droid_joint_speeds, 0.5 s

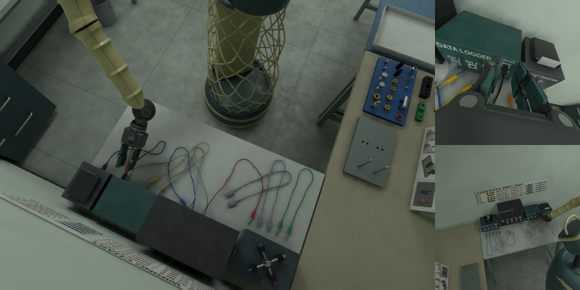R joints 154 76 -20 108 3 51 129, 610 -810 137, 62 -61 -50, -70 -71 0, 29. Torso joints 830. Base. Camera 983 -580 1175, -30 13 -95, 34 94 2

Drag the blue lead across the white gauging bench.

[-0.02, -0.35, -0.18, 0.27, -0.01, 0.07, 0.36, 0.74, -0.003, 0.000, 0.000, 0.000]
